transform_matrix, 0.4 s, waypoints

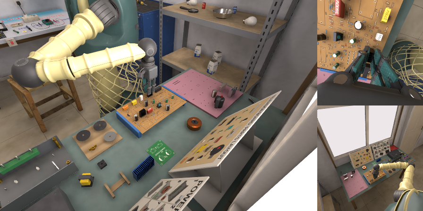R 421 -481 75, 0 0 -100, -84 54 0, 14. Base. Camera 644 -1177 629, -18 71 -68, 97 24 0
matrix: -0.541 -0.841 0.001 0.421 -0.841 0.541 -0.001 -0.481 0.000 -0.001 -1.000 0.075; gripper: 0.014
base: 0.000 0.000 0.000

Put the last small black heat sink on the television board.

matrix: -0.543 -0.839 -0.001 0.421 -0.839 0.543 0.002 -0.481 -0.002 0.002 -1.000 0.070; gripper: 0.008
